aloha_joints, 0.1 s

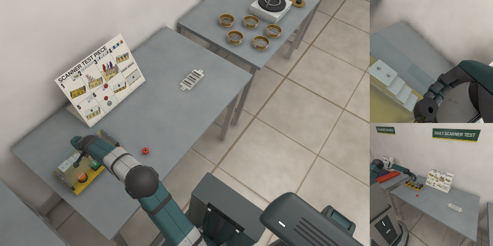R joints 96 39 87 16 -2, -1 -663 111, -2 -1 -100, -9 -100 1, 29, tips 15 24 124, 21 67 125, 4 69 125. Torso joints 572. Base. Camera 219 10 1301, -45 -29 -85, -60 80 5
[1.683, 0.675, 1.524, 0.287, -0.030, 0.30, 0.015, 0.024, 0.124, 0.021, 0.067, 0.125, 0.004, 0.069, 0.125, 0.572, 0.000, 0.000, 0.000]

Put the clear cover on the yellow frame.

[1.684, 0.676, 1.524, 0.285, -0.030, 0.15, 0.018, 0.049, 0.116, 0.021, 0.052, 0.120, 0.004, 0.060, 0.122, 0.572, 0.000, 0.000, 0.000]
